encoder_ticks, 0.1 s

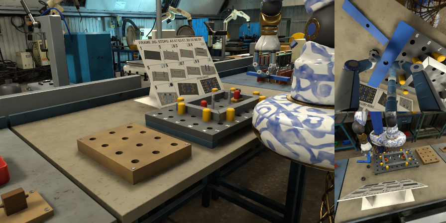R joints 80 22 -11 116 6 42 -138, 58 -405 126, -1 -1 -100, 74 67 -1, 18, tips 0 -32 146, 8 8 142, -3 8 144. Torso joints 594. Base. Camera 432 638 298, 2 -96 -29, -100 -1 -2
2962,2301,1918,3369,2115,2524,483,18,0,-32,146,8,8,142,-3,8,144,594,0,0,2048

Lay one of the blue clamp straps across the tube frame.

2905,2260,1925,3430,2104,2505,550,4,0,-8,137,-7,-5,130,13,-11,128,594,0,0,2048
